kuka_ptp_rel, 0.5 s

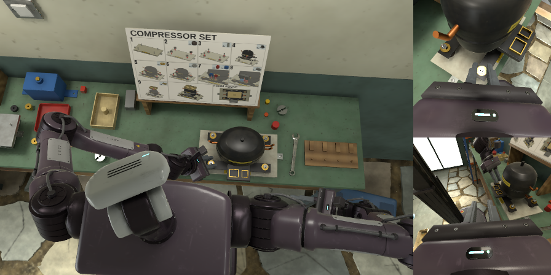R joints 21 110 -97 107 6 67 -157, 175 -368 190, 19 90 -40, 98 -21 0, 24. L joints 59 24 -118 106 -4 -36 -109, 329 -104 56, 30 -58 -76, -89 -46 0, 21. Torso joints 882. Base. Camera -10 -103 1339, 32 2 -95, 5 -100 0

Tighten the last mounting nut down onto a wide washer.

L: PTP_REL {A1 -6.83, A2 -4.05, A3 0.92, A4 -0.18, A5 10.47, A6 -19.41, A7 5.61}
